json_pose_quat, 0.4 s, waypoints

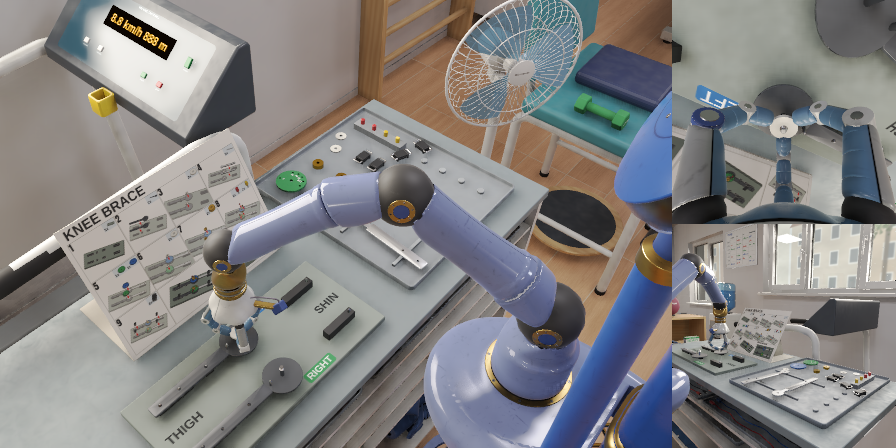R 535 292 46, 0 0 -100, -1 100 0, 25, tips 0 -21 132, 17 9 132, -18 10 132. Base. Camera -87 742 1138, 44 -53 -72, -76 -65 1
{"arm": {"position": [0.535, 0.292, 0.046], "rotation": [0.001, -0.003, 1.000, 0.001], "gripper": 0.025, "thumb": [0.000, -0.021, 0.132], "index": [0.017, 0.009, 0.132], "middle": [-0.018, 0.010, 0.132]}, "base": [0.000, 0.000, 0.000]}

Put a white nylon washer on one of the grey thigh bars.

{"arm": {"position": [0.535, 0.292, 0.037], "gripper": 0.010, "thumb": [0.000, -0.019, 0.131], "index": [0.014, 0.007, 0.130], "middle": [-0.015, 0.007, 0.130]}}
